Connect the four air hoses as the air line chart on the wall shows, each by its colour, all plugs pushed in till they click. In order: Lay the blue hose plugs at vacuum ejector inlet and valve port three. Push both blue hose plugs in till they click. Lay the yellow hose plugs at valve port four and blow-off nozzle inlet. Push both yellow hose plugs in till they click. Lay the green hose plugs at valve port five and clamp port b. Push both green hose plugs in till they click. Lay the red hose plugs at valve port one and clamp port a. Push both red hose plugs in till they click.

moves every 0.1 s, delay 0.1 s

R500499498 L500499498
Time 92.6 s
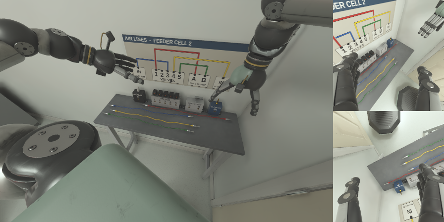C548 R561576334500600500420500560126t500425645i523574647m500574647r477574647e585501263 L467561365578554531539496408126t500576645i523426647m500426647r477426647e368535278

B501503505
B505511517
B509521532
B513531547
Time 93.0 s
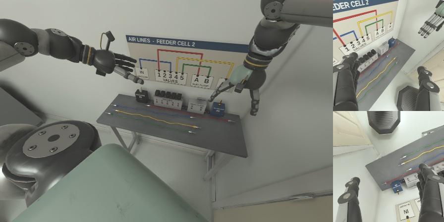C548 R560575334500600501420499560126t500425645i523574647m500574647r477574647e583501265 L466560365578555531539497408126t500576645i523426647m500426647r477426647e366535280

B515539559
B517545567
B517546570
B517545568
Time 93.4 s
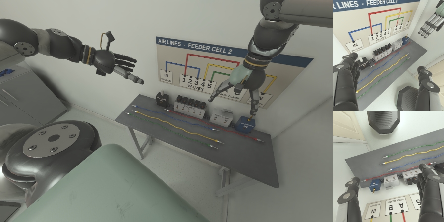C548 R560576333500600500420500560126t500425645i523574647m500574647r477574647e584501262 L466561365578555530539496408126t500576645i523426647m500426647r477426647e368535276

B515541563
B513533552
B510525539
B506515523
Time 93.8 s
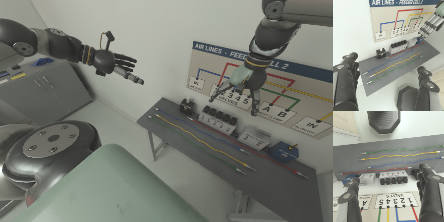C548 R561575333500600500420501560126t500425645i523574647m500574647r477574647e587500261 L467561364578554530539496408126t500576645i523426647m500426647r477426647e369535276

hold
hold
hold
hold
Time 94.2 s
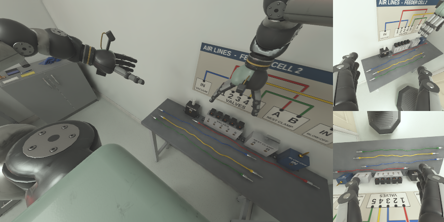C548 R561575333500600500420500560126t500425645i523574647m500574647r477574647e585501263 L467560364578555531539496408126t500576645i523426647m500426647r477426647e368535278

hold
hold
hold
hold
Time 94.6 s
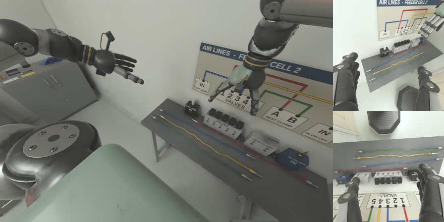C548 R561576334500600500420500560126t500425645i523574647m500574647r477574647e585501263 L466561365578554530539496408126t500576645i523426647m500426647r477426647e368535277

hold
R501498497 L501497497
R500494498e497495502 L500493499e500494502
R499486499e497487502 L499487500e500486502
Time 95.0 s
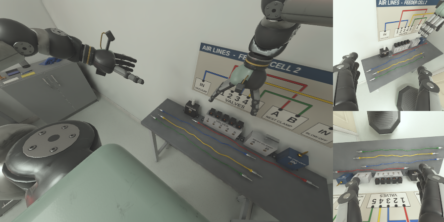C548 R560575333500600500420500560126t500425645i523574647m500574647r477574647e585500263 L466560365578555531539496408126t500576645i523426647m500426647r477426647e368535278

R499479499e497481502 L499480499e500480502
R500474498e496478501 L500474497e500479502
R501476497e497479501 L501475497e500479502
R501479497e498481502 L501478497e500480502
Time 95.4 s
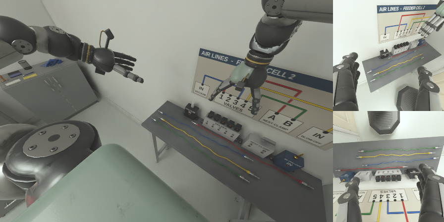C548 R561574333500600500420500560126t500425645i523574647m500574647r477574647e584500263 L466559365578554531539496408126t500576645i523426647m500426647r477426647e368535278

R500481498e498482503 L501480498e500481502
R500479499e497481502 L501479499e500480502
R500480499e498481502 L500480499e500480502
R500480498e498481502 L500479498e500480501
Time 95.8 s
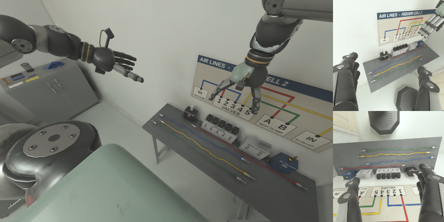C548 R560574334500600500420500560126t500425645i523574647m500574647r477574647e584500263 L466559365578555530539496408126t500576645i523426647m500426647r477426647e368535278

R500481498e499481502 L500480497e500480501
R501482497e500482502 L500482497e500480501
R501486497e501483503 L501485498e500481501
R500492498e500490502 L501492498
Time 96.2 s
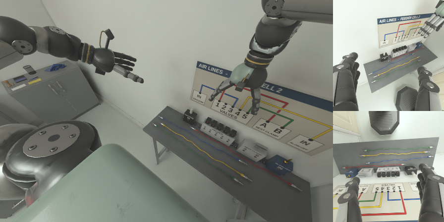C548 R561575333500600500420500560126t500425645i523574647m500574647r477574647e585500263 L466560365578555531539496408126t500576645i523426647m500426647r477426647e368535278

hold
hold
hold
hold
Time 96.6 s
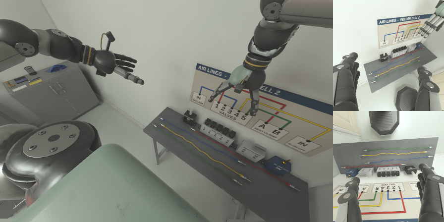C548 R560576334500600500420500560126t500425645i523574647m500574647r477574647e585501263 L467561365578555530539496408126t500576645i523426647m500426647r477426647e368535277

L500498498
Li500497499r500497499
Li500488494r500488494
Li500482490r500482490
Li500481489r500481489
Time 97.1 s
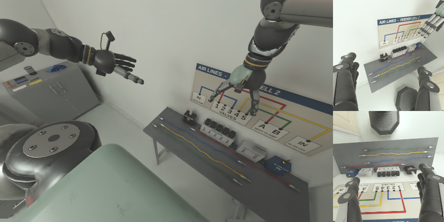C548 R560576334500600500420500560126t500425645i523574647m500574647r477574647e585501263 L466561365578554531539496408126t500576645i523417642m500426647r477417642e368535277

Li500486491r500486491
Li500489493r500489493
Li500492493r500492493
Li500494495r500494495
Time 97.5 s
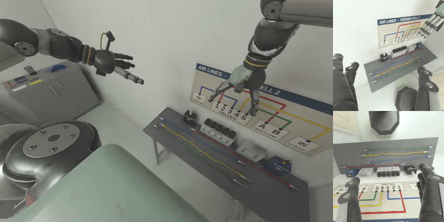C548 R560576334500600500420500560126t500425645i523574647m500574647r477574647e585501263 L466561365578554531539496408126t500576645i523401632m500426647r477401632e368535277

hold
Ri500504499r500504499
Ri500512494r500512494
Ri500518490r500518490
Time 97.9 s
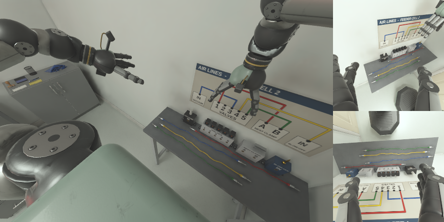C548 R560576334500600500420500560126t500425645i523578645m500574647r477578645e585501263 L466561365578554531539496408126t500576645i523397629m500426647r477397629e368535277

Ri500519489r500519489
Ri500514491r500514491
Ri500512491r500512491
Ri500508493r500508493
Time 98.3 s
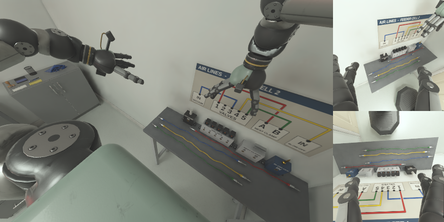C548 R560576334500600500420500560126t500424645i523597634m500574647r477597634e585501263 L466561365578554531539496408126t500576645i523397629m500426647r477397629e368535277

Ri500506495r500506495
hold
R500500498
R499502499500499501500
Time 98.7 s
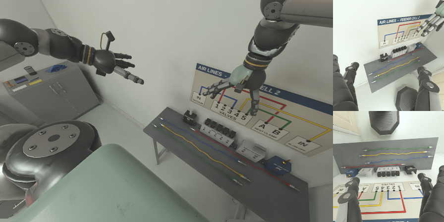C548 R560576334500600500420500560126t500424645i523603629m500574647r477603629e585501263 L466561365578554531539496408126t500576645i523397629m500426647r477397629e368535277

R497504500501498502500
R496507501501498503500
R494510503502497504500
R491513504502497505500
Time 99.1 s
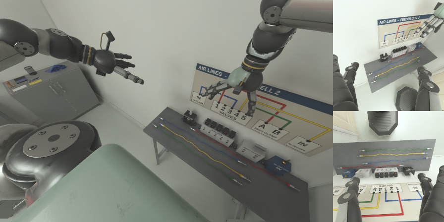C548 R558579335496600501418496557126t500424645i523603629m500574647r477603629e587503264 L466561365578554531539496408126t500576645i523397629m500426647r477397629e368535277

R489514505503496506500e510517506
R487517505503496507500e513522507
R485518507504496508500e514523506
R482518508505495510500e515524505
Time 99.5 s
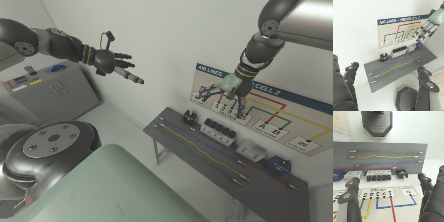C548 R553586338486599505416485552126t500424645i523603629m500574647r477603629e592511266 L466561365578555531539496408126t500576645i523397629m500426647r477397629e368535277

R480518508506496511500e517528504
R478518508507497512500e518532503
R477517509508498513500e518535502
R477514510508498515500e518536500
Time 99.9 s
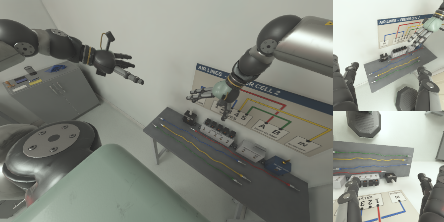C548 R543594343469594513418466545126t500424645i523603629m500574647r477603629e600524267 L466561365578554531539496408126t500576645i523397629m500426647r477397629e368535277

R477512511509500516500e518541499
R478510512510502516500e517543497
R479507512510504517500e517545494
R482504512510505518500e516546491
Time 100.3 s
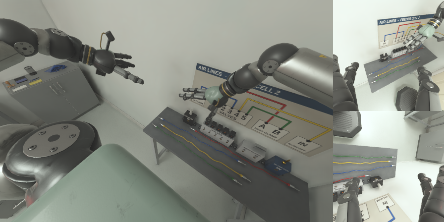C548 R532598350448581526429442541126t500424645i523603629m500574647r477603629e607542265 L466561365578554531539496408126t500576645i523397629m500426647r477397629e368535277

R485502513510507518500e513549490
R488500513510509518500e511549488
R491498513510511518500e508550486
R495499511508512518500e505553483
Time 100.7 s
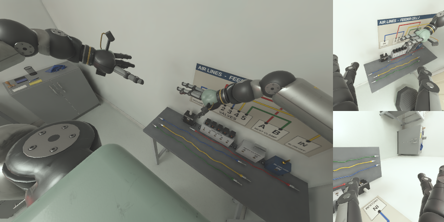C548 R526598357434561545453421538126t500424645i523603629m500574647r477603629e612563260 L466561365578555530539496408126t500576645i523397629m500426647r477397629e368535277

R499497510507514518500e502551481
R503498510507515518500e500549479
R507498508506516517500e497549477
R514500507505518517500e493549475
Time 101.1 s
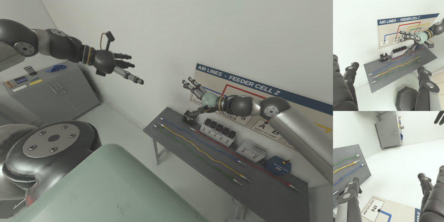C548 R527597362433538564484409537126t500424645i523603629m500574647r477603629e612584251 L466561365578554531539496408126t500576645i523397629m500426647r477397629e368535277

R520502505503519517500e491547472
R526505503502520516500e490544470
R531508500500521515500e488542469
R536511497499522516500e486539467
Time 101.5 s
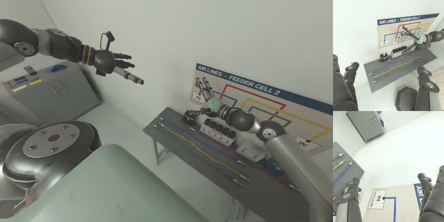C548 R539599365448522583517408535126t500424645i523603629m500574647r477603629e608603239 L466561365578554531539496408126t500576645i523397629m500426647r477397629e368535278

R539514494497523517500e484536466
R541517491495524519500e482533467
R543521488493524521500e480530467
R545523484492525523500e479527468
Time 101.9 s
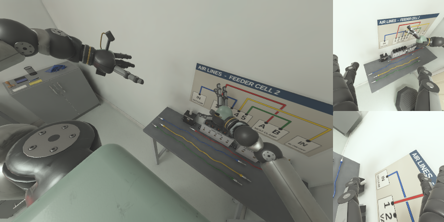C548 R557606362474518595553420529126t500424645i523603629m500574647r477603629e601617224 L466561365578554531539496408126t500576645i523397629m500426647r477397629e368535278

R545526480491526526500
R543528476491526527500
R541530473491527528500
R538531469491526528500
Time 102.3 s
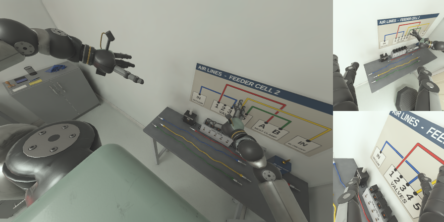C548 R577619352503527596587452510126t500424645i523603629m500574647r477603629e592626210 L466561365578554531539496408126t500576645i523397629m500426647r477397629e368535278

R535532466492526527500
R532532465493525525500e479510475
R528532463494524524500e481508476
R525529463494522522500e482506478
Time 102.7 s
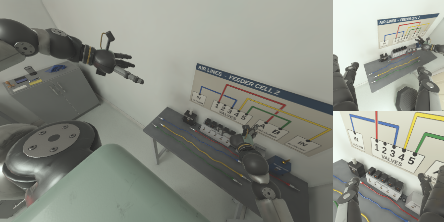C548 R592634337524542587597489479126t500424645i523603629m500574647r477603629e583631198 L466561365578554531539496408126t500576645i523397629m500426647r477397629e368535278

R521527463495521520500e483505480
R517525465495520517500e485504482
R513523467496518515500e487503484
R511519471497515513500e489502486
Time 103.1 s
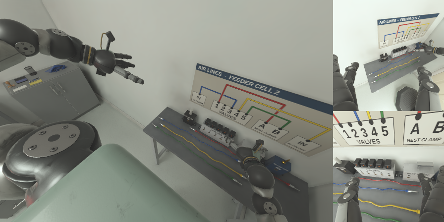C548 R600646322535556575587512452126t500424645i523603629m500574647r477603629e576633190 L466561365578554531539496408126t500576645i523397629m500426647r477397629e368535278

R509516474497513510500e491501488
R507513478497511508500e492500491
R505509483498508506500e495500493
R503506488499506504500e497500495
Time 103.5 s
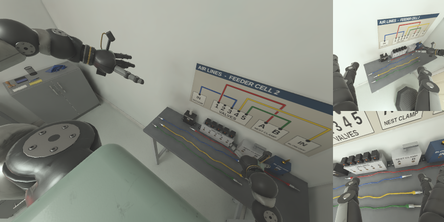C548 R603652312538563567576520438126t500424645i523603629m500574647r477603629e572633185 L466561365578554530539496408126t500576645i523397629m500426647r477397629e368535279

R502504492499503503500e499500497
R501501496e500500499
hold
hold
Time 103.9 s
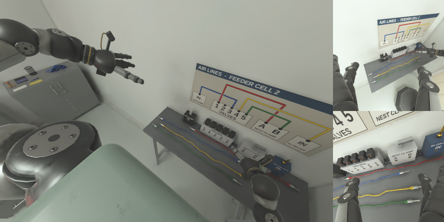C548 R603653310538565566573522436126t500424645i523603629m500574647r477603629e572633184 L466561365578554531539496408126t500576645i523397629m500426647r477397629e368535278

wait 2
R500499498
hold
R501499498
R501499498
R500499498
hold
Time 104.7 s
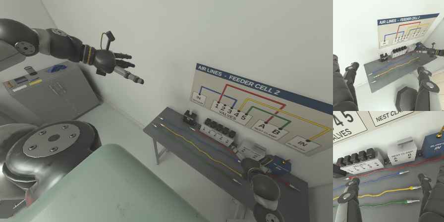C548 R603653310538565566573522436126t500424645i523603629m500574647r477603629e572633184 L466561365578554531539496408126t500576645i523397629m500426647r477397629e368535278

R500500499500501500500t500501500m500499500 L501501499500499500500t500498501m500504501
R501500499500502500500 L502505500499497500500t500494502i500503503m500509503r500503503
R503501499499503500500t500503500m500497500 L504511503499494501500t500497500i500500501m500503500r500500501
R503503499498504501500t500506502i500498501m500491503r500498501 L507519506498490502500t500495501m500507502
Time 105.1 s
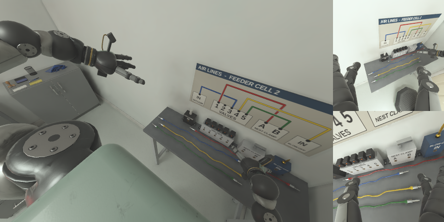C548 R603653310540565564572521434126t500426645i523603629m500572647r477603629e573633185 L467563367576555533543495410123t500572646i523398630m500432648r477398630e368535279

R504504500498506501500t500501500i500499500m500499500r500499500 L508527508497487502500t500487504i500503502m500521504r500503502
R503505501497508501500t500503499i500501500m500498499r500501500 L508531510496484503500t500500499i500499499m500499499r500499499
R504507502496509501500t500503499m500499498 L508533511496483503500t500499498i500498498m500497497r500498498
R505509503496510502500 L509534512497483503500m500492496
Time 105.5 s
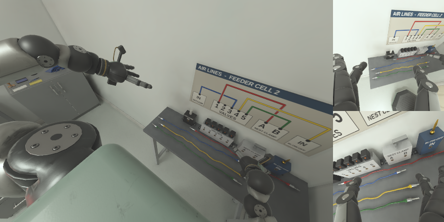C548 R605656311545569557564520425120t500430645i523603629m500568647r477603629e580632192 L470577372565560546562492422112t500567647i523401632m500437649r477401632e369534286

R505508503496511502500t500505500m500495500 L509535512497483503500t500497498m500501498
R505507502495511501500m500495500 L508536511496483503500t500496499
R506507502495511501500t500506500m500492500 L508536511496483503500t500493500m500506500e509508542
R506508502495511502500t500508500m500495500 L508535511497483503500t500491500e513513546
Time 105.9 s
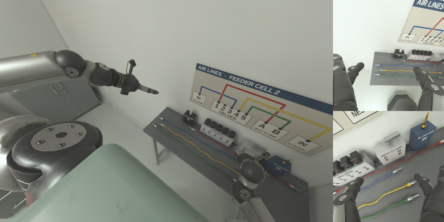C548 R607660312552573544550516415109t500435645i523603629m500562647r477603629e591627206 L474593378550566557580491440108t500564645i523400632m500439647r477400632e372535301

R505508502496511502500t500509500m500494500 L508535511497483503500t500490500m500506500e517518549
R506507502496512502500t500508500m500495500 L508535511496483503500m500508500
R506506502495511502500t500507499m500492500e516481528 L508535511496483503500t500493500m500510500
R506507502495511502500t500506499m500491500e509487520 L508536512496483504500t500494500m500510500
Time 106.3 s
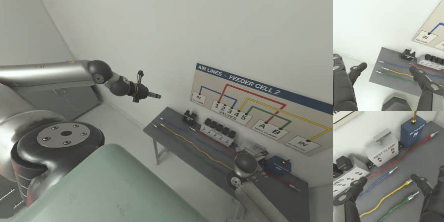C548 R609663313556577530535511407093t500444645i523603629m500555647r477603629e600619220 L476609383532571563592491463090t500555645i523400632m500447647r477400632e381544322

R506508501495511502500t500506499m500489500e503492518 L508535512496483504500t500494500m500510498
R505507501496511502500t500506500m500489496 L508534513497483503500t500493500m500504500
R505506501496511502500t500507500m500489492 L508533513497483503500t500493499m500505498
R504507502496510502500t500508498m500495496 L509533512496483503500t500492496m500506494e548531535
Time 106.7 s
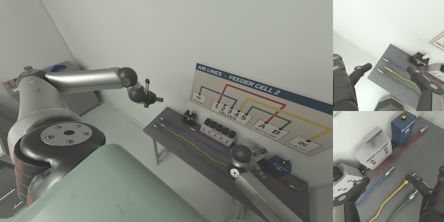C548 R612667314558580516518506402073t500450645i523603629m500541643r477603629e601616228 L479624389513575564599494487076t500548645i523400632m500455646r477400632e397560340

R504507502496510502500t500508495m500496494 L509532511496484503500t500492493e548512532
R504507500496509502500t500508492m500496493 L508529510497485503500t500492491m500505493e545497529
R505506500496509502500t500508490m500494492 L507528510497486504500t500495493m500504493e545493526
R506506500496510502500t500509488m500496494 L507530511497485503500t500494491m500504493e546496522
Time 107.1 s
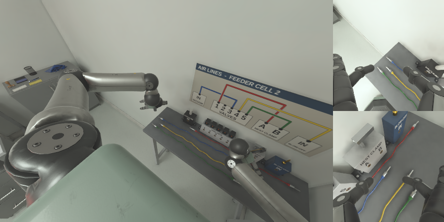C548 R614670314557582502504500400057t500460638i523603629m500535635r477603629e597616234 L483638394496579561600498509058t500539637i523400632m500463638r477400632e416562352

R505507502496510502500t500510491m500495496 L507531512497484503500t500497494m500505493e546500519
R504509502496510501500m500496497 L507533512496483503500t500495493m500504495e549502516
R505509502496510501500t500505497m500496498 L508535512496483503500t500493496m500505497e552503513
R506511502497509501500t500504499m500497499 L508537513496484503500t500493498m500504499e553505509
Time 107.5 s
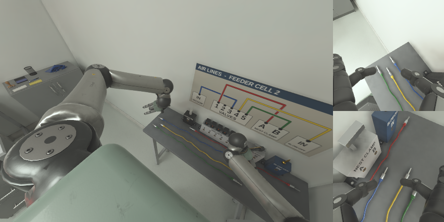C548 R616675315555583488489493401042t500470628i523603629m500530631r477603629e591616242 L485654400478582553594504534046t500532629i523400632m500469631r477400632e436562358

R506513502498508501500t500504500m500495500 L509538514496485503500t500493500m500505500e554506506
R505517501498506501500t500504501m500495500 L509539513497487502500t500495501m500505500e549515501
R504519501498504501500m500495500 L509539513498489501500m500505500
R501519500t500505500i500498502m500495498r500498502 L507541509498492501500t500496499i500498498m500506498r500498498
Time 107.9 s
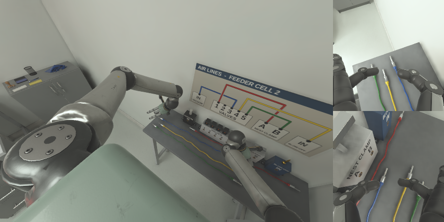C548 R618682316551583480479489403033t500474628i523603629m500525630r477603629e581618247 L489671407465583543585509552034t500526629i523400631m500475631r477400631e456568359

R499518498500501500500t500499500i500500501m500499500r500500501 L505541507499495501500t500491497i500501501m500513494r500501501
R500516498m500499500 L502535503500497500500t500501500i500497498m500501500r500497498
R500513498t500504498i500497503m500490497r500497503 L500529500t500499500i500498498m500504500r500498498
R499509498t500500501i500499500m500500501r500499500 L500520499t500503501i500497497m500494503r500497497
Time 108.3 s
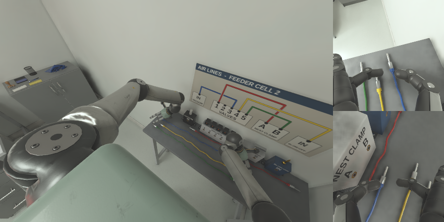C548 R618690316551583479478489403029t500475628i523602630m500521630r477602630e575620249 L490687409462583540582510556025t500523628i523400632m500481629r477400632e467579355

R499504498t500501501i500501499r500501499 L501512498t500502501i500497497m500496502r500497497
R500501498t500499501 L500505499
L500501498500500500500
Ri500504497r500504497
